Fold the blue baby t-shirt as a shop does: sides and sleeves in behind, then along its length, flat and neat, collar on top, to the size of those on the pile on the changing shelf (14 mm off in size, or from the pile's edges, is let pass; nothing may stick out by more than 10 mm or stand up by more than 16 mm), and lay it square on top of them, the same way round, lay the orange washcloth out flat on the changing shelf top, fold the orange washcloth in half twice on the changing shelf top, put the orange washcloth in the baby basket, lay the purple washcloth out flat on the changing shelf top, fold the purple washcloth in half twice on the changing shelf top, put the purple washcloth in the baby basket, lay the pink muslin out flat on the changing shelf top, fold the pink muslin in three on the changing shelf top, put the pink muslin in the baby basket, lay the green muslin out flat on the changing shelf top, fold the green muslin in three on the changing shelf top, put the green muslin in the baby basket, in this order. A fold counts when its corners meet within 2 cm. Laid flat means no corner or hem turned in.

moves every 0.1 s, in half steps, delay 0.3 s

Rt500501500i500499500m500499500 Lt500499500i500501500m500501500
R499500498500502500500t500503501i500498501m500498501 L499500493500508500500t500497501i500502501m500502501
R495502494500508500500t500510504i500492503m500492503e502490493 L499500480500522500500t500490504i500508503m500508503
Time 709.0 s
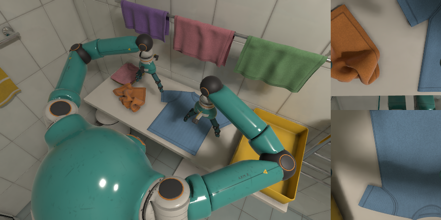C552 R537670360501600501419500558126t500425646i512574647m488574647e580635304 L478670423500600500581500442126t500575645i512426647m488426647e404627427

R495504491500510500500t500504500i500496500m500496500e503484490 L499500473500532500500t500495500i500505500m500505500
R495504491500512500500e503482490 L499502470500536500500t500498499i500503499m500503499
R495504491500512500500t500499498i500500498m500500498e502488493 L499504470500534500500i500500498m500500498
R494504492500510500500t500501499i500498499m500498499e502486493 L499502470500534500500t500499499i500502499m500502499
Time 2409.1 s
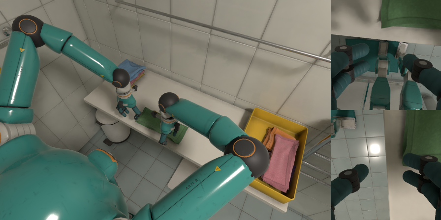C552 R503681351500600499553501585041t500470645i512528647m488528647e545601294 L457678380499600500591501458040t500529646i512472647m488472647e398576386

R502504506 L505504503499468506500
R502504506497500502500t500499500i500501500m500501500 L505506503498468504500
R503504508 L505506503498468504500
R503504508497500502500i500501500m500501500 L505506503500468503500t500501500i500499500m500499500
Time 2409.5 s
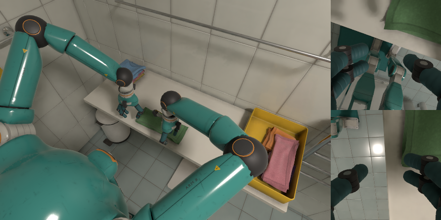C552 R504681352498600496553504585042t500470645i512529647m488529647e545602295 L458679381495600498598504481041t500530646i512471647m488472647e401576385

R504506505 L505506503500468503500e508510504
R504506505496500501500 L507506502498470504500
R502504503 L504506502500482503500
R501500502500500500500
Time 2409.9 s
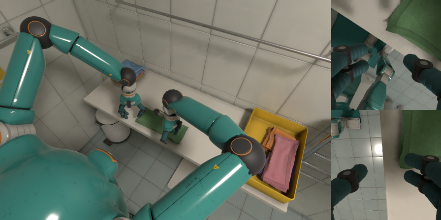C552 R504682354496600494553507585044t500469645i512530647m488530647e544604296 L459680381493600496600507505042t500530646i512471647m488471647e403577385

hold
R500500500
Rt500499500m500501500 L500500500500498500500m500499500
R502504503498500501500 L502504503498486501500
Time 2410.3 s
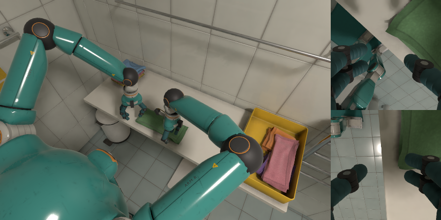C552 R505683354496600493553508585044t500469645i512530647m488530647e544604297 L460681382492600495598509516043t500531646i512470647m488471647e404578385

R504506505497500502500i500501500 L505506503498474504500
R503506508 L507510502499470506500
R503506508497500502500t500499500i500501500m500501500 L507510502501468504500t500501500i500499500e505512506
R502508506i500501500 L504510502498468504500
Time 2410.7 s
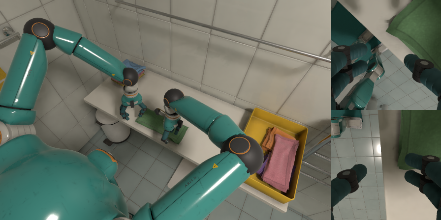C552 R505683354495600493553509584045t500468645i512530647m488531647e544604297 L460681382492600494598509520043t500531646i512470647m488470647e405578385

R502510506496500501500t500499500i500501500m500501500 L505510503498468504500
R504508505 L505510503498468504500
R504510505497500502500t500499500i500501500m500501500 L504512502500468503500t500501500i500499500m500499500e504510505
R504510505497500502500 L504512502500468503500e505514506
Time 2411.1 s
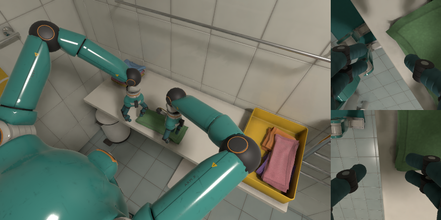C552 R506685356494599490553511584047t500468645i512531647m488531647e543607299 L461684382490599491588513545044t500531646i512470647m488470647e407581386

R501510504497500502500t500499500i500501500m500501500 L504512502498468504500t500501500
R501508504 L502512503498468504500e503516508
R502510503497500502500t500499500i500501500m500501500 L501512502499468506500e499520511
R501510502 L501512502501468504500
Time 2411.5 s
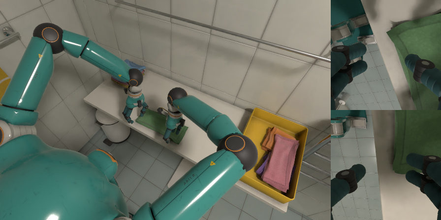C552 R506687357492599488553515584048t500467645i512532647m488532647e543608300 L462686383490599488575516564046t500532646i512469647m488469647e409583387

R501512502497500502500 L501514502500470503500t500501500i500499500m500499500
R501516502 L500516500497482502500
R500520500496500501500 L500520500497494502500
R500524500496500501500 L500524500497500502500
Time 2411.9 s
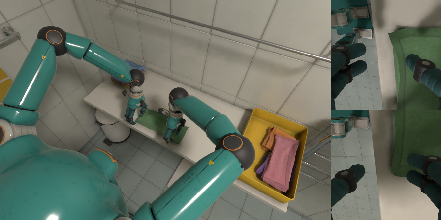C552 R507689357491599486552517584050t500466645i512533647m488533647e542610301 L463689383490598485557518580046t500532646i512469647m488469647e409586389

R500526500497500502500i500501500m500501500 L500526500
R500522500 L500522500497500502500
R501516502498500501500 L501516502497500502500
R501508502497500502500
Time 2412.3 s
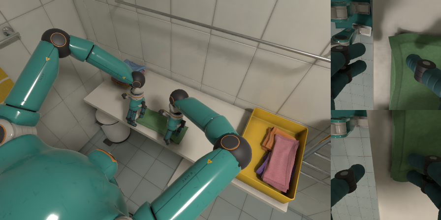C552 R507693357490598483552520583050t500466645i512533647m488533647e542614303 L463693383489598482552521583048t500533646i512468647m488469647e411590390

R500504500 L500504500497500500500
L499504498
R499502498 L498504497498500501500
R496502495 L496502495
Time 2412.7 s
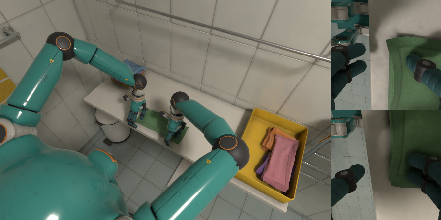C552 R507696357488598481552522583050t500466645i512533647m488533646e541616303 L463696383488597481552523582047t500533645i512468647m488469647e412592390

R497502492498500501500 L495502494
R495502491 L494504492
R494502489i500499500e500494500 L494504489
R494502489m500500501 L493502488
